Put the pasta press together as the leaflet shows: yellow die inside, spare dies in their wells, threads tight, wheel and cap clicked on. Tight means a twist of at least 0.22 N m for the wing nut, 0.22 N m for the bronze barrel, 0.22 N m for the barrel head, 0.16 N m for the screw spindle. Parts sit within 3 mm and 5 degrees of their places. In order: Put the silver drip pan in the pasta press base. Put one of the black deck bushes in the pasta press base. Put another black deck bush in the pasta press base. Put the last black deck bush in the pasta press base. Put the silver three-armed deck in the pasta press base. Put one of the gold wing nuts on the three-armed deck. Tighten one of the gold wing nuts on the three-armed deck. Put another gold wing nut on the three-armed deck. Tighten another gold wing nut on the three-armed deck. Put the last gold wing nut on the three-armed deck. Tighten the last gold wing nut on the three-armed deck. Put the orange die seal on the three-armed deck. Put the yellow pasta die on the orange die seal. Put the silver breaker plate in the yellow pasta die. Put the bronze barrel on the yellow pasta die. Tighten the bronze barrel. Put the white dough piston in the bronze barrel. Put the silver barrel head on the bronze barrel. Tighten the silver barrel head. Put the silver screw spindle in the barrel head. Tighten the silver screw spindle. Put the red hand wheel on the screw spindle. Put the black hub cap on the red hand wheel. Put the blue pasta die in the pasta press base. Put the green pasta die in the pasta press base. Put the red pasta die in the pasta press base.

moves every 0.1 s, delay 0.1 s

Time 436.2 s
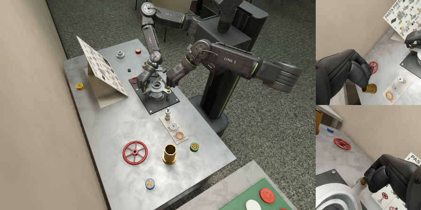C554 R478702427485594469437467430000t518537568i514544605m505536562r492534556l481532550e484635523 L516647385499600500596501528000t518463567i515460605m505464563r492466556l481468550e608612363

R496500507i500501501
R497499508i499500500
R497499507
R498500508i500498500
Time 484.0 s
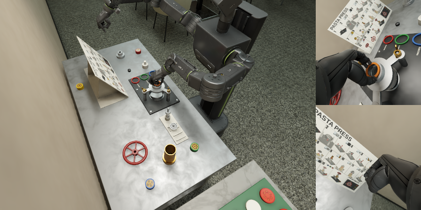C554 R418653505500600500408500461000t518537568i514540605m505536562r492534556l481532550e498626558 L498699438499600498600501498034t512484604i521437606m505438605r491465550l482466545e556637373

L502500500i499503499r500501502
Lt501500500i500499500m500499500r500501502l500500502
Lt500502500i500499500m500498500
Lt500506501i500495501m500495501r500500502l501500502
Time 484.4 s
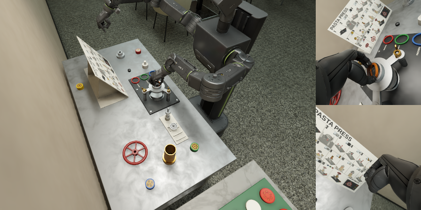C554 R418653505500600500408500461000t518537568i514540605m505536562r492534556l481532550e498626558 L498699438499600498600501498032t513482604i520438605m505438605r491466552l482466547e556637373

Lt500511501i500491501m500490501r500500503l501501502
Lt500513500i500489500m500489500r500500503l501501503
Lt500509500
Ll500500501
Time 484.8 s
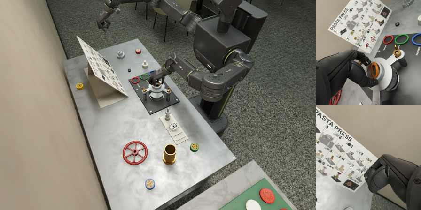C554 R418653505500600499408500461000t518537568i514540605m505536562r492534556l481532550e498626558 L498699438499600498600501498052t513493605i520428606m506428605r492466555l482467550e556637373

hold
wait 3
L501498500
L501495500
L502490500
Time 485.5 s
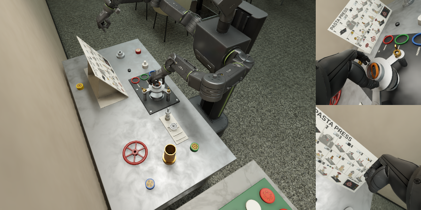C554 R418653505500600500408500461000t518537568i514540605m505536562r492534556l481532550e498626558 L498699438499600498600501498058t513496605i520425605m506425605r492466555l482467550e556637373

L502485500
L502481499
L501480499
L501482499
